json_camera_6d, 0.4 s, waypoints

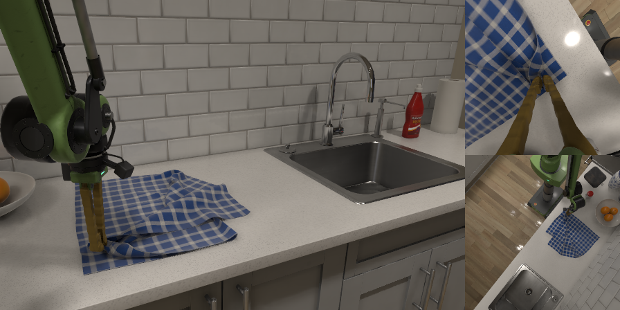R -266 171 737, -1 94 33, -7 33 -94, 2. Camera 1352, 1 -94 -33
{"arm": {"position": [-0.266, 0.171, 0.737], "rotation": [0.998, 0.033, -0.060, -0.067, 0.325, -0.943], "gripper": 0.002}}

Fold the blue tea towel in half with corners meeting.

{"arm": {"position": [-0.267, 0.174, 0.738], "rotation": [0.998, 0.036, -0.057, -0.066, 0.325, -0.943], "gripper": 0.005}}
